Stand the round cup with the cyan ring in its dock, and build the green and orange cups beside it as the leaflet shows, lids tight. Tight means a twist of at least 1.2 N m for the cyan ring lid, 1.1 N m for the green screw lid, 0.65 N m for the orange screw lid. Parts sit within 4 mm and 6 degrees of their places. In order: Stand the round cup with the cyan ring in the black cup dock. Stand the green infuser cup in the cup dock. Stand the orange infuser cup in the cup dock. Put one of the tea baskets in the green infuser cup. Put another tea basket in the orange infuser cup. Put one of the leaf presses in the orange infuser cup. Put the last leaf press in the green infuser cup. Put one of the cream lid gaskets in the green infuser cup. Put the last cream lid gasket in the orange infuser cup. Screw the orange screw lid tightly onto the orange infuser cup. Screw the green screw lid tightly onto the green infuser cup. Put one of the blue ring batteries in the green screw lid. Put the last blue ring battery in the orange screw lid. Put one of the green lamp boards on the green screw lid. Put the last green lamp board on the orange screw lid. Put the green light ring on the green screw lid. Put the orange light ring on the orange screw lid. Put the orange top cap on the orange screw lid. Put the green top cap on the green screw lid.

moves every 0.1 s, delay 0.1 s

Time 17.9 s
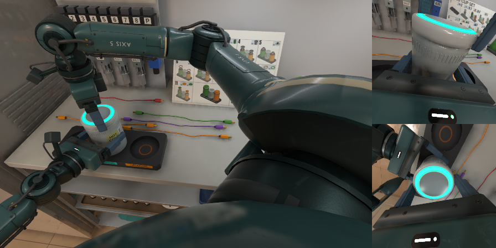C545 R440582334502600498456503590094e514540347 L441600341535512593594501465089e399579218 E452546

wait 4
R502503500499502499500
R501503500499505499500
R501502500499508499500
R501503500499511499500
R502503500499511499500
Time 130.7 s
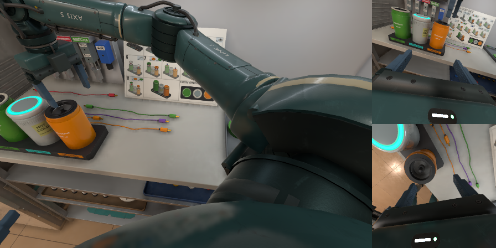C545 R420571345500600496549504587092e495530338 L403588277499516599600501501105e393556150 E452546

R532505499
R548508500
R557510500
R564512500
R568513501
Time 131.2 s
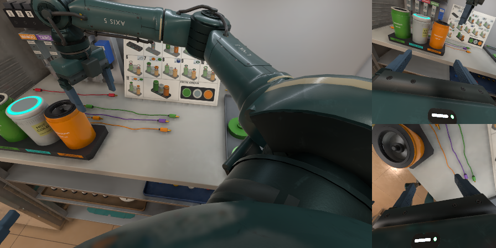C545 R444575344499600496549503587098e520534349 L403588277499516599600501501105e393556150 E452546

R568512501
R566511500
R566511499
R567511499
R567512499
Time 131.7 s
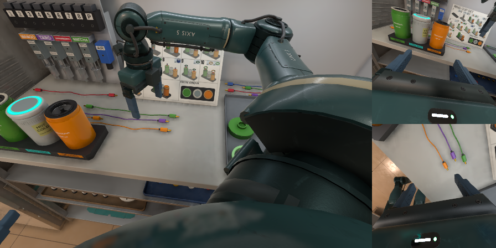C545 R475581344499600496549504587098e548538349 L403588277499516599600501501105e393556150 E452546

R566513499
R566514499
R566513500
R565512500
R564512500e554495450
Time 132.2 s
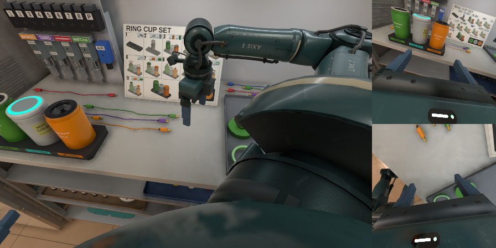C545 R510587344499600496549504587098e583538335 L403588277499516599600501501105e393556150 E452546

R565512499e547496445
R566512499
R567511500
R567510500
R566510500e521496442
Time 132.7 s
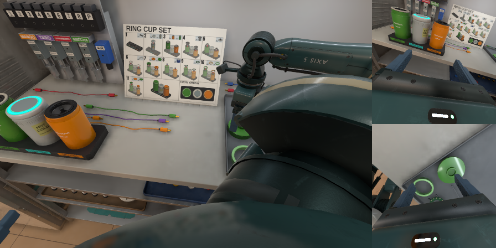C545 R548594344499600496549504587098e609534299 L403588277499516599600501501105e393556150 E452546

R566510499e515499446
R567510499e509498453
R568510499e505499460
R567510500e503501467
R566511501501500500500e501502475
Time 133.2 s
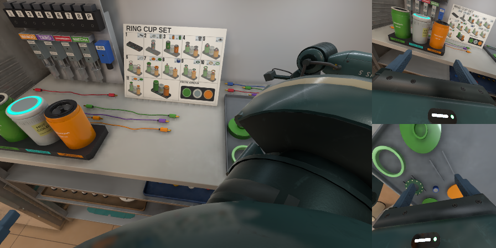C545 R579599343499600496549504587098e613533278 L403588277499516599600501501105e393556150 E452546

R565512502e500502484
R565512501e500504491
R566512501e500506495
R565512499e501509499
R556510499
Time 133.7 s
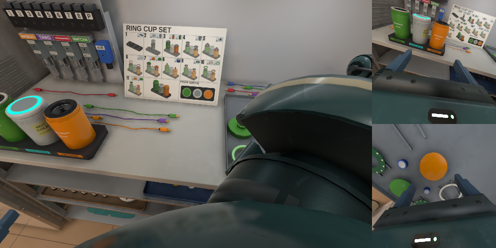C545 R614605343499600496549504587098e613535270 L403588277499516599600501501105e393556150 E452546

R546508500
R532506501
R521504501
R510501500
R503500500
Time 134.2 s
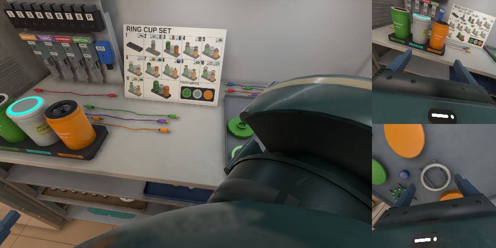C545 R633609342499600496549504587098e613539272 L403589277499516599600501501105e393556150 E452546

hold
hold
hold
R500500500
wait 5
R499500500
hold
hold
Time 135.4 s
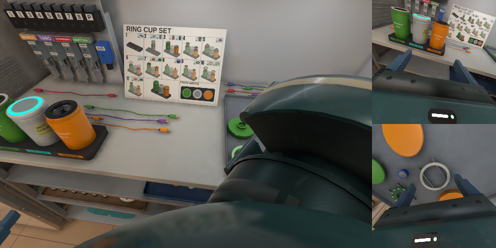C545 R633609342499600496549503587098e613539273 L403589277499516599600501501105e393556150 E452546

hold
R501509501
R501517502
R501519502
R501514501e500509504
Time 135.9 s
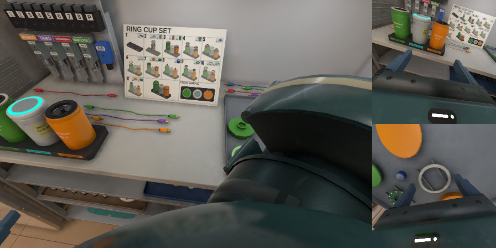C545 R633613343499600496549503587098e613540273 L403589277499516599600501501105e393556150 E452546

R500507501e500507502
hold
R500500500
hold
R500500499500500500475
hold
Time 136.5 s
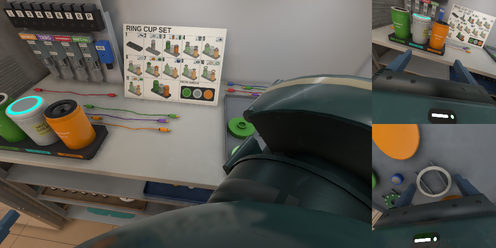C545 R633616343499600496549503587098e613542274 L403588277499516599600501501105e393556150 E452546

hold
hold
hold
hold
R500495500
R500486500
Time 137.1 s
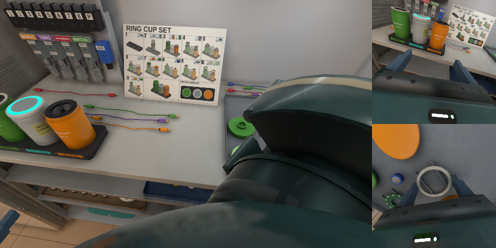C545 R633615343499600496549503587083e613542274 L403588277499516599600501501105e393556150 E452546

R500481500
R500482500
R500488500
hold
hold
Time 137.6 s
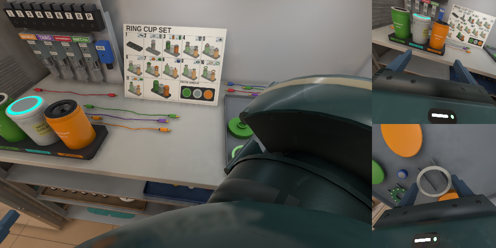C545 R633608343499600496549503587083e613538273 L403588277499516599600501501105e393556150 E452546

hold
R486497500
R469493500e500496492
R453490500e500496491
R443490499
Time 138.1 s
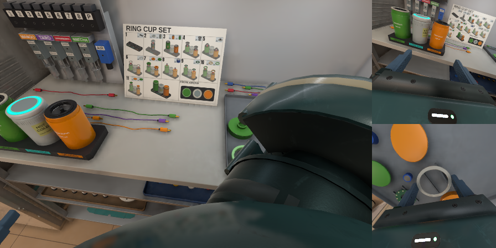C545 R627606343500600497549503587083e613537271 L403588277499516599600501501105e393556150 E452546

R437490500500500501500
R436490499
R436490498500500502500e500497505
R435491497e500499510
R435490497500500502500e500500516
